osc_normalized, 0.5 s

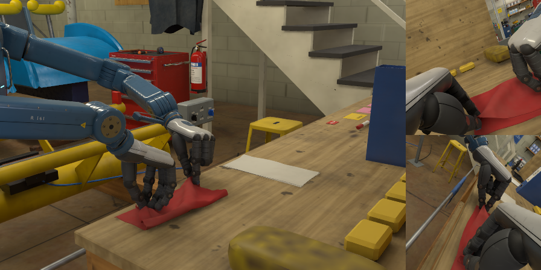R 645 -377 882, 3 3 -100, 75 66 4, 0, tips 22 52 174, 29 66 177, 6 66 176, -18 70 173, -39 73 155. L 776 -254 890, 6 -45 -89, -67 64 -37, 0, tips 18 -58 178, 24 -75 179, 9 -64 89, -15 -61 79, -31 -60 72. Camera 681 -1382 1345, 10 96 -28, 99 -11 -1

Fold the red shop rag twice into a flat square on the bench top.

[-0.017, -0.003, -0.027, 0.006, 0.001, -0.004, 1.00, 0.000, 0.000, 0.000, 0.000, 0.000, 0.000, 0.000, 0.000, 0.000, 0.000, 0.000, 0.000, 0.000, 0.000, 0.000, 0.000, 0.002, -0.005, 0.000, 0.000, 0.000, 1.00, 0.000, 0.000, 0.000, 0.000, 0.000, 0.000, 0.000, 0.000, 0.000, 0.000, 0.000, 0.000, 0.000, 0.000, 0.000]
